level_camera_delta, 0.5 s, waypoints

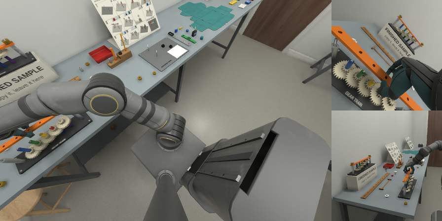R -533 429 125, -2 100 2, -72 -3 70, 10, tips 14 23 91, 15 53 92, 5 38 53. Base. Camera 551, 0 90 44, 100 0 0

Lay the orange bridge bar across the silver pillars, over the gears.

R498509495500500500490t500505498i501493497m500500500 B500500500
